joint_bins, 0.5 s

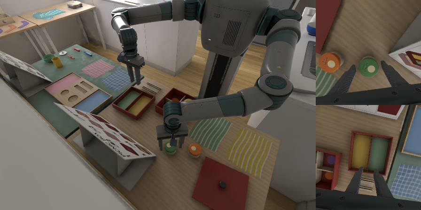R joints 82 53 -80 112 -94 95 -126, 561 -298 160, 0 0 -100, 8 -100 0, 35. L joints 81 13 -94 64 -96 81 -84, 725 65 36, 0 0 -100, 70 -71 0, 83. Torso joints 672. Base. Camera 1022 235 722, -52 -42 -75, -61 79 -3

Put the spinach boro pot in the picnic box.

128 128 128 128 128 128 128 69 128 128 128 127 128 128 127 144 128 128 128 128
